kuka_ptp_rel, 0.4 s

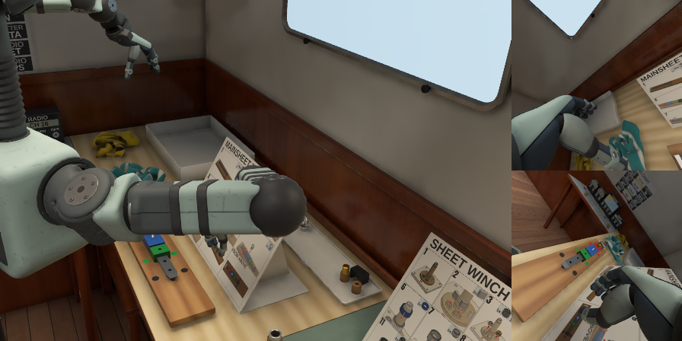R joints 122 68 44 127 34 -10 -104, 381 -193 973, 1 1 -100, 31 95 2, 31, tips 13 18 104, 18 61 105, 3 61 105, -11 61 102. L joints 165 23 34 98 47 -29 -20, 521 191 1280, 0 0 -100, -100 0 0, 81, tips 13 10 103, 18 -89 104, 3 -89 105, -11 -90 102. Torso joints 798. Base. Camera -339 -845 1660, 71 54 -45, 61 -79 3

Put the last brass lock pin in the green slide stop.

R: PTP_REL {A1 9.75, A2 13.25, A3 -4.75, A4 -11.34, A5 15.08, A6 -13.23, A7 -20.42}
R: GRIP(30.6)
L: PTP_REL {A1 -0.15, A2 -0.08, A3 -0.02, A4 -0.17, A5 -0.04, A6 -0.02, A7 -0.04}
